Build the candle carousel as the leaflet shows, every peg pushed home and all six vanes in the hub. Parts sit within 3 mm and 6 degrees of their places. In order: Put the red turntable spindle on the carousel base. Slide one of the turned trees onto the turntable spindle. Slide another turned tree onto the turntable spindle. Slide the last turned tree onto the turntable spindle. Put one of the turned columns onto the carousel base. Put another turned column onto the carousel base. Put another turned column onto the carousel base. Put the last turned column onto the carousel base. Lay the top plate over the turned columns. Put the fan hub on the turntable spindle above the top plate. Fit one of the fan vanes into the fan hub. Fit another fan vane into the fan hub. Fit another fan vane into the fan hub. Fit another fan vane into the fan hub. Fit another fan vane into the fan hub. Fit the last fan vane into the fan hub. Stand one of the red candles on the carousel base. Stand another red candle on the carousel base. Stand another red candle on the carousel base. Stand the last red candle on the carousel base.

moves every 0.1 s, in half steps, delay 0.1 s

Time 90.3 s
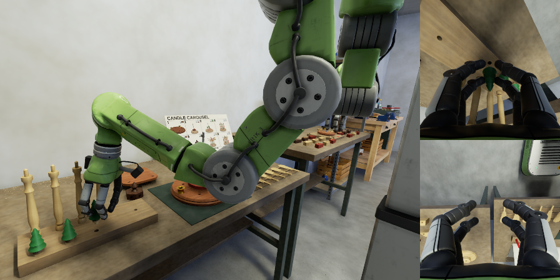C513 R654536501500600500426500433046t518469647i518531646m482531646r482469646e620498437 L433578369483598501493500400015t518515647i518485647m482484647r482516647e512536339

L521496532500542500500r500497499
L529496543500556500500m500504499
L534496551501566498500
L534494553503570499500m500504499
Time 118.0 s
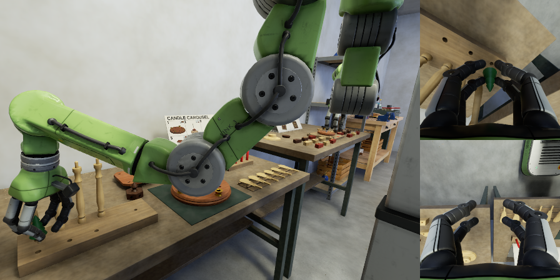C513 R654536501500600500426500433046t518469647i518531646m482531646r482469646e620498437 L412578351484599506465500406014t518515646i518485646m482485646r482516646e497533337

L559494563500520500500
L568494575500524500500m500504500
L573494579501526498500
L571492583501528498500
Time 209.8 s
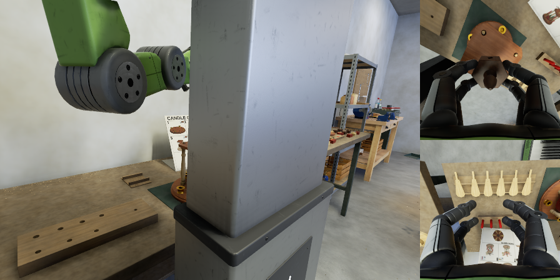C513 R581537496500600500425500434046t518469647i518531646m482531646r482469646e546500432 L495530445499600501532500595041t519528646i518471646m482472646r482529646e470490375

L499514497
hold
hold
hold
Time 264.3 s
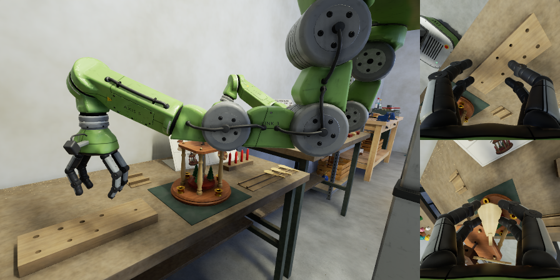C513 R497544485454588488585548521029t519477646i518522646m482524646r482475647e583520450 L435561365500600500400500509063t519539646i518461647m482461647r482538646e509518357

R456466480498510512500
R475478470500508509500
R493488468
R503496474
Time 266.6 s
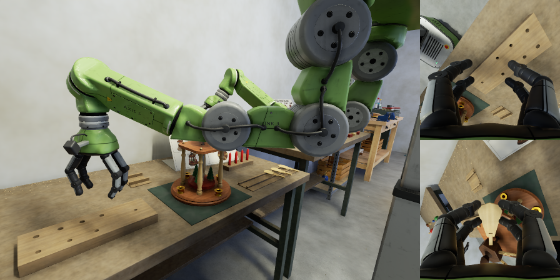C513 R491539474447584490583554516029t518477646i518523646m482524646r482476646e582522444 L435561365501600500400500509063t519539646i518461647m482461647r482538646e509518357

R506498490
R506500490
R505500487
R504500489
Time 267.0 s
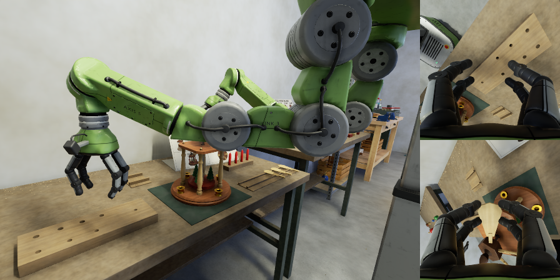C513 R491539472447584490582554516029t519477646i518523646m482524646r482476646e583523443 L435561366501600500400500509063t519539646i518461647m482461647r482538646e509518357

R505498491
hold
hold
hold
hold
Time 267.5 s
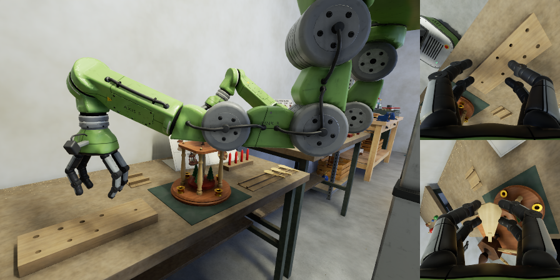C513 R491539471447584490583554516029t519477646i518523646m482524646r482475646e583523443 L435561366501600500400500509063t519539646i518461647m482461647r482538646e509518357

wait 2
R512498500500508500500
R521500503500520500500
R531500502500530500500
R538500498500536500500
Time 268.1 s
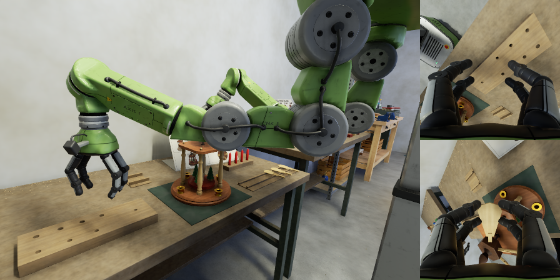C513 R494539472446584495584554509029t519477646i518523646m482524646r482475646e586526440 L435561365501600500400501509063t519539646i518461647m482461647r482538646e509518357

R540500495500540500500e532516472
R539498492500540500500e532514472
R538498489500540500500e527512472
R537500487498540499500e524514474
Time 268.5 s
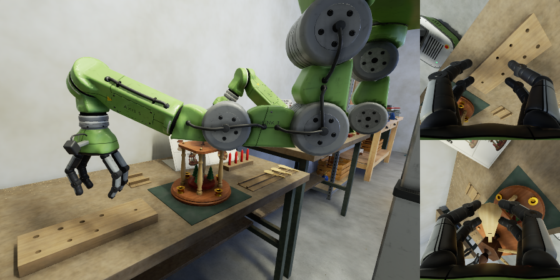C513 R501539471447584510583554485029t519477646i518523646m482524646r482475646e593529434 L435561365501600500400501509063t519539646i518461647m482461647r482538646e509517357

R536500486498540499500e522510473
R535500483501538498500
R534498480501538498500
R533498477500540500500
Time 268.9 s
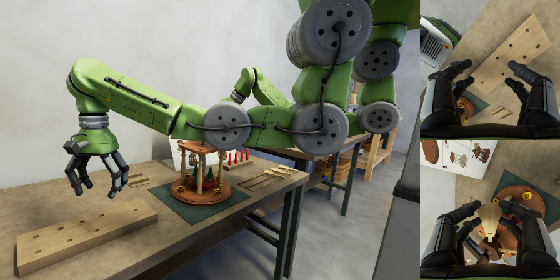C513 R507539469451584523576554465029t519477646i518523646m482524646r482475646e597531430 L435561365501600500400501509063t519539646i518461647m482461647r482538646e509517357

R530500475498540499500
R526500474498538499500
R520500477501532498500
R513500480501524498500
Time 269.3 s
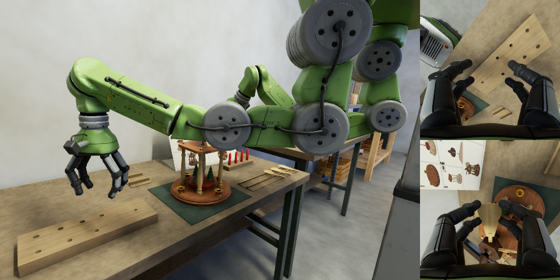C513 R514539464460584536562554443029t519477646i518523646m482524646r482475646e600532425 L435561365501600500400501509063t519539646i518461647m482461647r482538646e509517357

R509500489498514499500
Ri501492498m501490497r501511497
R501500498500500500500
R501498498
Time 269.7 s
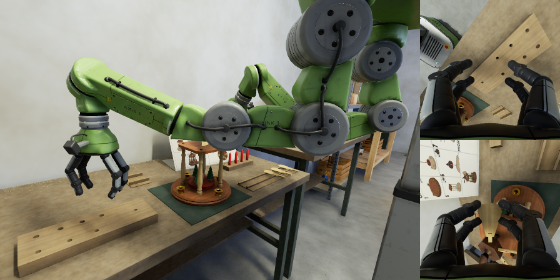C513 R515539462464584540557554438029t519477646i518523646m482524646r482475646e599531424 L435561365501600500400500509063t519539646i518461647m482461647r482538646e509517357

hold
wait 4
R503500499t500503499i501496499m501495499r501506499
Rt500501500i500499500m500499500r500501500
Rt500499500i500501500m500501500r500499500
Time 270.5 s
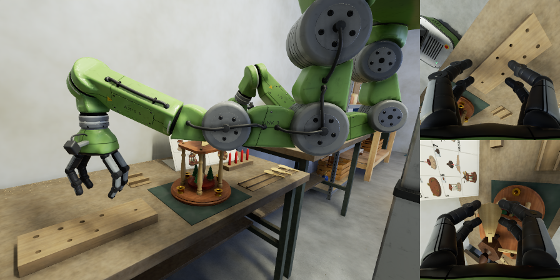C513 R515540462464584540557554438030t519477646i518523646m482524646r482475646e599532424 L435561366500600500400500509063t519539646i518461647m482461647r482538646e509517357

Rt500498500i500502500m500502500r500498500
Rt500498500i500502500m500502500r500498500
Rt500497500i500503500m500503500r500497500
Rt500494500i500506500m500505500r500495500
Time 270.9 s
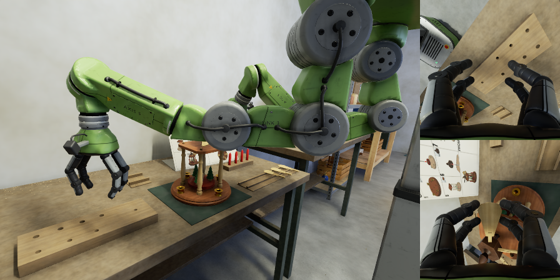C513 R515540462464584540557554438035t519475646i518525646m482526646r482473647e599532424 L435561365500600500400500509063t519539646i518461647m482461647r482538646e509517357

Rr500496500
hold
hold
R504496500i500501500m500501500
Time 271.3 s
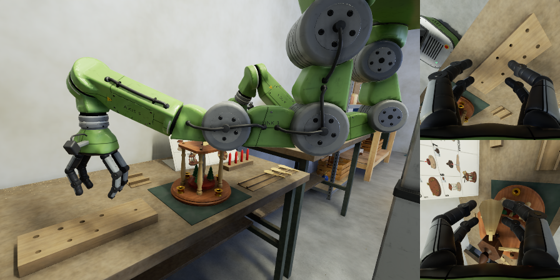C513 R515540462463584540557554438046t519469646i518531647m482531646r482469647e599532424 L435561365500600500400500509063t519539646i518461647m482461647r482538646e509517357

R510484499
R518468501498498499500
R526456526496486495500
R534454558492472493500
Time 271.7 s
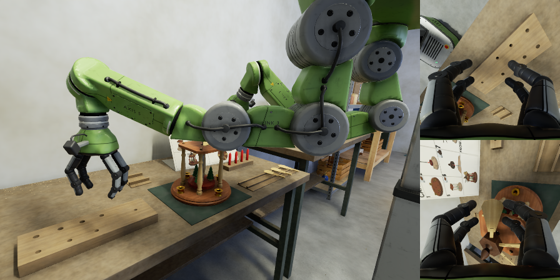C513 R518534463463585537560553440046t519469646i518531647m482531646r482469647e600529425 L435561365501600500400501509063t519539646i518461647m482461647r482538646e509517357

R541468587491462491500
R547490600491458488500
R553518598491452483500
R557540590491448483500
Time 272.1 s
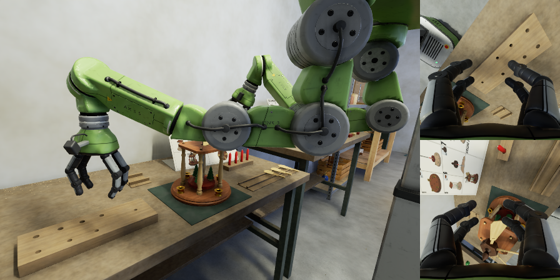C513 R527532481462591520580543457046t519469646i518531647m482531646r482469647e601523434 L435561366500600500400500509063t519539646i518461647m482461647r482538646e509517357

R558558581494446483500e510496544
R559566574495448484500
R560572568498452483500
R561576564500454484500
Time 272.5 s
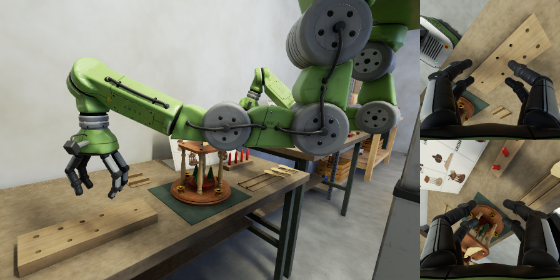C513 R539545496469595503594531488046t519469646i518531647m482531646r482469647e603521443 L435561365500600500400500509063t519539646i518461647m482461647r482538646e509518357

R564580554503454483500
R569580545504452481500
R574580532505452482500
R578580521505452482500
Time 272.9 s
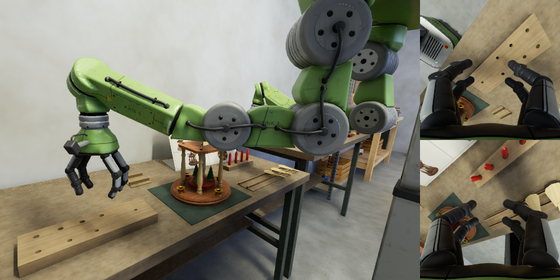C513 R552562506482598495596519521046t519469646i518531647m482531646r482469647e605521447 L435561366500600500400500509063t519539646i518461647m482461647r482538646e509518357

R581580502507454483500
R584576490509454484500
R579572482508458486500
R573566481507462488500
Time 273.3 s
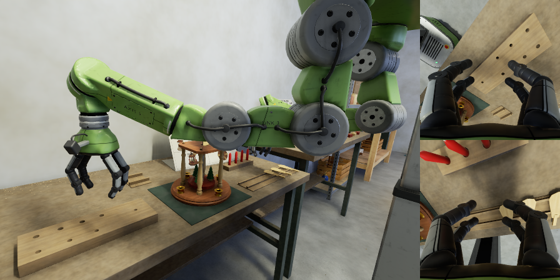C513 R569578505494600496586507551046t519469646i518531647m482531646r482469647e611525441 L435561365500600500400500509063t519539646i518461647m482461647r482538646e509518357

R560556483508468491500
R546548487507474492500
R527538492505486496500
R514528496502494497500
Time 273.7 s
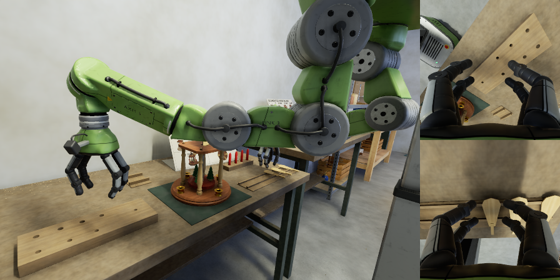C513 R579589502500600499575501566046t519469646i518531647m482531646r482469647e615529434 L435561365500600500400500509063t519539646i518461647m482461647r482538646e509518357

R505514498
hold
hold
hold
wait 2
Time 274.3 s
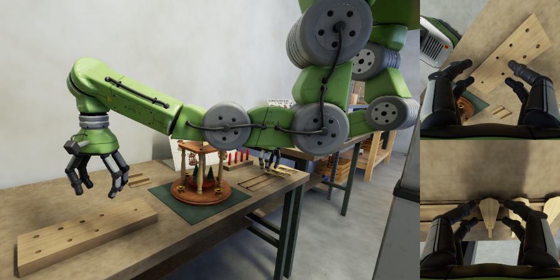C513 R579591502501600500575500567046t519469646i518531647m482531646r482469647e615530434 L435561366500600500400500509063t519539646i518461647m482461647r482538646e509518357

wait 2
R501512498
R501526498
R501530498
R503524499
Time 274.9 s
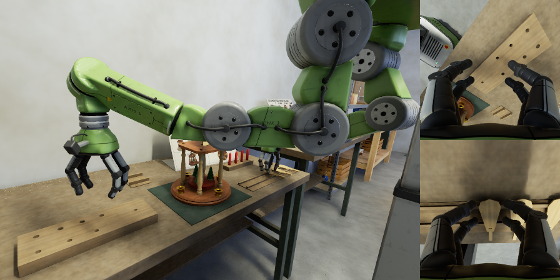C513 R579595502501600499575500567046t519469646i518531647m482531646r482469647e615532434 L435561365500600500400500509063t519539646i518461647m482461647r482538646e509518357

R503514499
R503506499
hold
hold
hold
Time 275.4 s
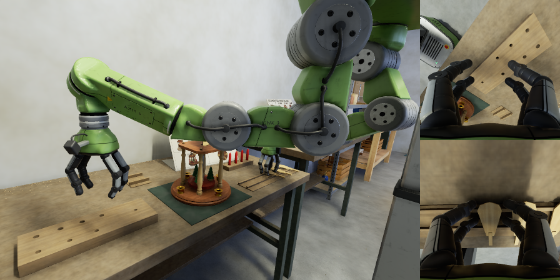C513 R579597502501600500575500566046t519469646i518531647m482531646r482469647e615532434 L435561366500600500400500509063t519539646i518461647m482461647r482538646e509518357

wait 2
Rt500505500i500495500m500495500r500506500
Rt500511500i500489500m500490500r500511500
Rt500508500i500492500m500492500r500508500
Rt500503499i500494499m500494499r500506499
Rt500505498i500491497m500490497r500510497
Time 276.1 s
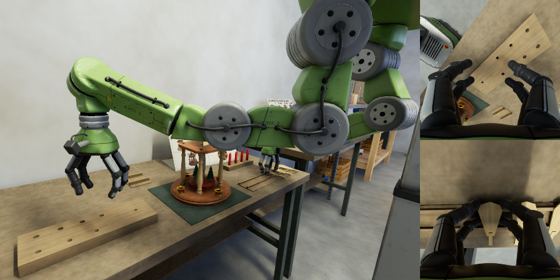C513 R579597502501600500575500566032t519477647i518525647m482525647r482475647e615532434 L435561366500600500400500509063t519539646i518461647m482461647r482538646e509518357

Ri500490497m500489497r500511497
hold
Ri500492498m500491498
Rr500511497
R503498499
R503488499
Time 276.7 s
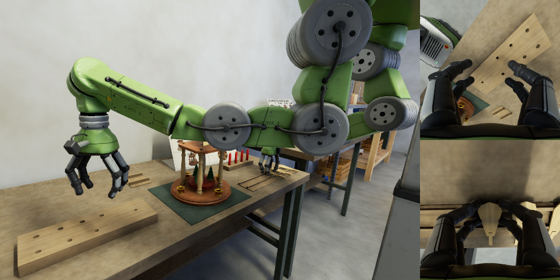C513 R579597502501600500575500566030t519477646i518523646m482524646r482476647e615532434 L435561366500600500400500509063t519539646i518461647m482461647r482538646e509518357

R502478501
R500472500
R501470498
R501474498
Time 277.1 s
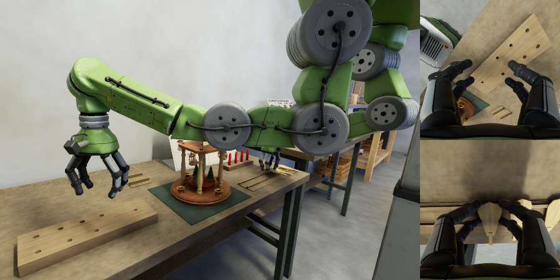C513 R579592502501600500575500566030t519477646i518523646m482524646r482476647e615531434 L435561366500600500400500509063t519539646i518461647m482461647r482538646e509518357

R502480501
hold
R503496499
hold
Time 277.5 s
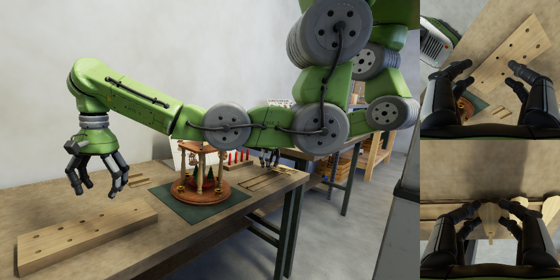C513 R579589502501600500575500566030t519477646i518523646m482524646r482476647e615530434 L435561366500600500400500509063t519539646i518461647m482461647r482538646e509518357

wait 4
R488492498498502503500
R469482494497506505500
R447466488493510508500
R429456483492512509500
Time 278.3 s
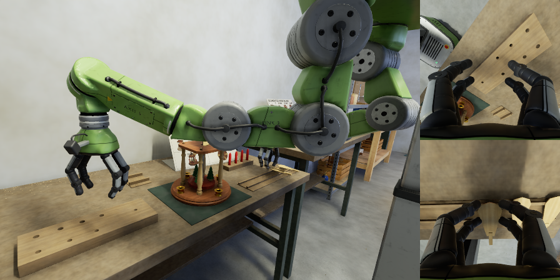C513 R576588501499600499576502565030t519477646i518523646m482524646r482476647e614529435 L435561366500600500400500509063t519539646i518461647m482461647r482538646e509518357

R416450483490514513500
R411448480489516515500
R408446480491516516500
R408444480491516516500
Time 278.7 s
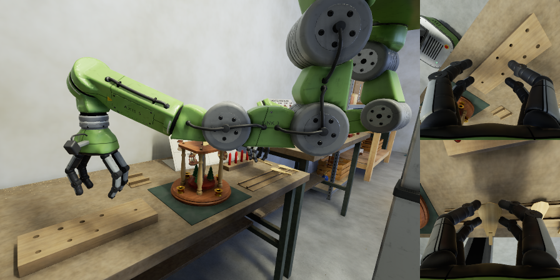C513 R557577497489599493582513556030t519477646i518523646m482524646r482476647e607526441 L435561366500600500400500509063t519539646i518461647m482461647r482538646e509518357

R411446480491516516500
R411446480491516516500
R411446480493516517500
R409446479493516517500
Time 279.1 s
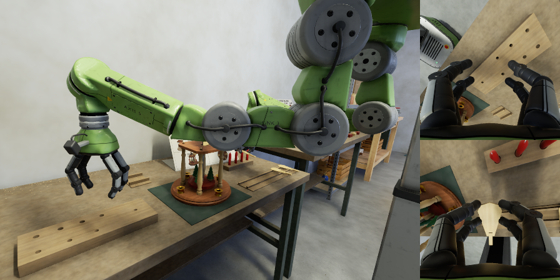C513 R540567494480597489586523546030t519477646i518523646m482524646r482476647e602524444 L435561366500600500400500509063t519539646i518461647m482461647r482538646e509518357

R411446480493516517500
R410444481493516517500
R410444481495516518500
R411446480495516518500
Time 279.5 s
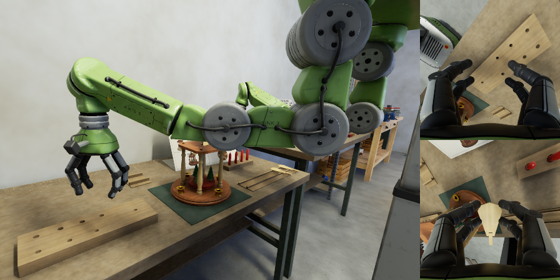C513 R520556490469594487587534535030t519477646i518523646m482524646r482476647e593521447 L435561365500600500400500509063t519539646i518461647m482461647r482538646e509518357

R412448481496516519500
R414448482496516519500
R423452482497514517500
R435458482498512515500
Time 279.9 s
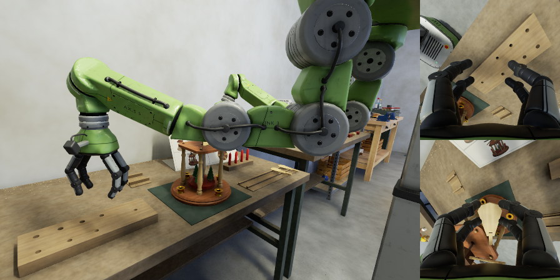C513 R499544485456589489586546523030t519477646i518523646m482524646r482476647e582518449 L435561365500600500400500509063t519539646i518461647m482461647r482538646e509518357

R455470475499510511500
R475480467500506509500
R493490468
R503494474e508502486
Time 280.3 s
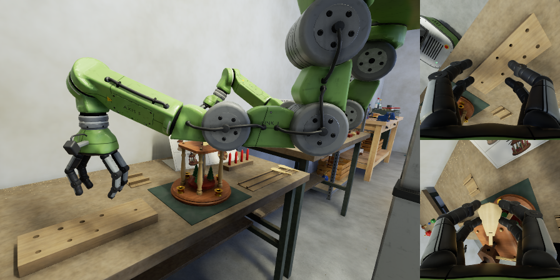C513 R489539480449586491584552518030t519477646i518523646m482524646r482476647e580518447 L435561365501600500400500509063t519539646i518461647m482461647r482538646e509518357

R506498485
hold
hold
hold
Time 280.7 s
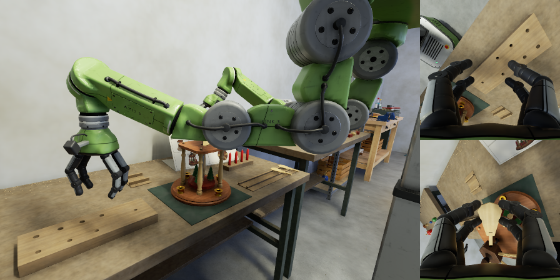C513 R490539477449585491584552518030t519477646i518523646m482524646r482476647e581518446 L435561365501600500400501509063t519539646i518461647m482461647r482538646e509517357

hold
hold
hold
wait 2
R503498499
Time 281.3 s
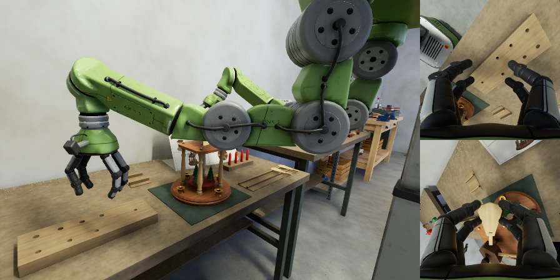C513 R490539477449585491584552518030t519477646i518523646m482524646r482476647e581518446 L435561365501600500400500509063t519539646i518461647m482461647r482538646e509517357

R504496497501502498500
R503496495
R505498491500500500500
R504498489
R506498490i500493498m500490497r500511496
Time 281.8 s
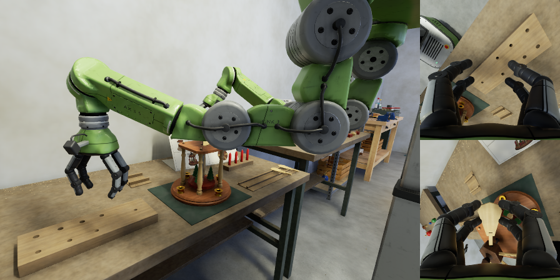C513 R490538476449586491584551518030t519477646i518523646m482524646r482476647e581518445 L435561365501600500400500509063t519539646i518461647m482461647r482538646e509517357

R506498490
R506498490
R504498489
R503498490
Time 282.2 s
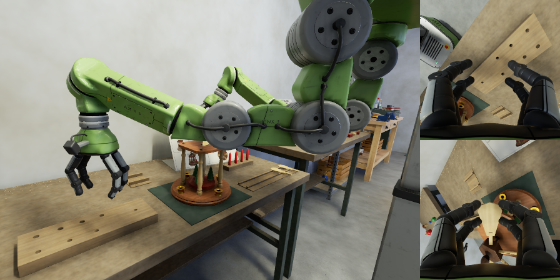C513 R490538474449586491584552518030t519477646i518523646m482524646r482476646e582519444 L435561365501600500400500509063t519539646i518461647m482461647r482538646e509517357

R505498491
R506498490
R506498490
R506500490
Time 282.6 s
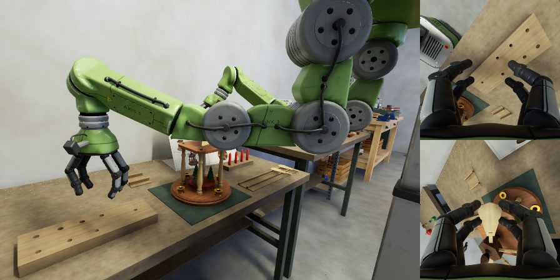C513 R491538472449586491584552518030t519477646i518523646m482524646r482476646e582520443 L435561365501600500400500509063t519539646i518461647m482461647r482538646e509517357

R506498490
R505498491
R504498493
hold
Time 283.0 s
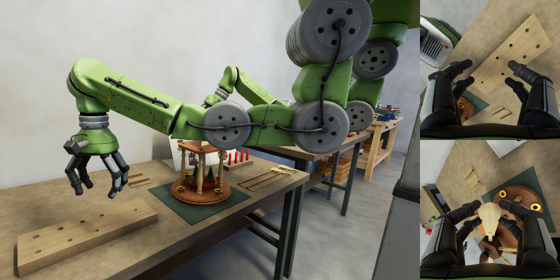C513 R491538471449586492584551518030t519477646i518523646m482524646r482476646e583520442 L435561366501600500400501509063t519539646i518461647m482461647r482538646e509517357

hold
hold
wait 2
R512500500500508500500
R521500503500520500500
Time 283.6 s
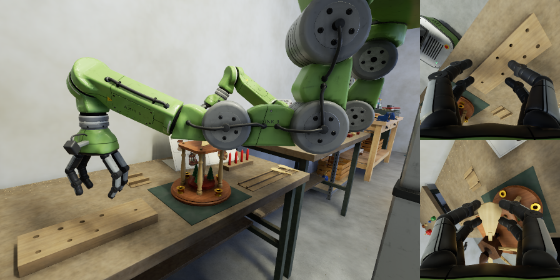C513 R491538471449586492584551517030t519477646i518523646m482524646r482476646e583520442 L435561366501600500400500509063t519539646i518461647m482461647r482538646e509517357

R531500501500530500500
R538498498500536500500
R539498496500540500500
R538500494498540499500
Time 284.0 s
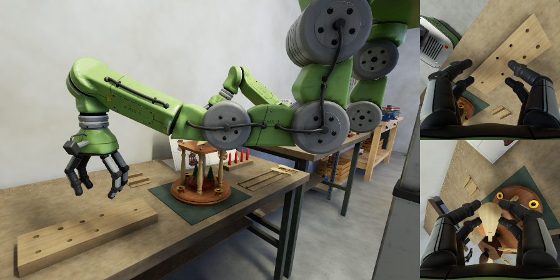C513 R497538471448586503586552498030t519477646i518523646m482524646r482476646e589525437 L435561365501600500400500509063t519539646i518461647m482461647r482538646e509517357

R537500491498540499500
R536500488500540500500
R537498484500540500500
R535498483501540498500
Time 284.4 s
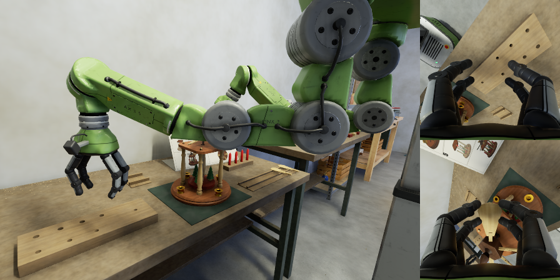C513 R504539470451585517581552474030t519477646i518523646m482524646r482476646e594528431 L435561365501600500400501509063t519539646i518461647m482461647r482538646e509517357

R534498480499540497500
R531500478500540500500
R530500475500540500500
R528500474498538499500
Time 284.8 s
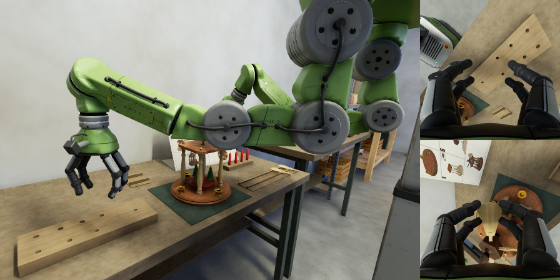C513 R510538467457586529572552454030t519477646i518523646m482524646r482476646e597529428 L435561365501600500400501509063t519539646i518461647m482461647r482538646e509517357

R523498476498532499500
R513498480501524498500
R507500488501514498500
hold
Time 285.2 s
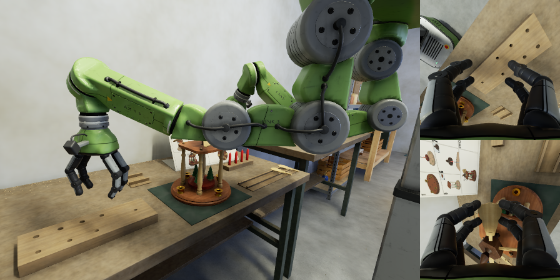C513 R515538462466586539559552438030t519477646i518523646m482524646r482476646e598529424 L435561365500600500400500509063t519539646i518461647m482461647r482538646e509517357

hold
hold
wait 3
Rt500502500i500496500m500495499r500505499
R502500501t500499500i500499500m500499500r500501500
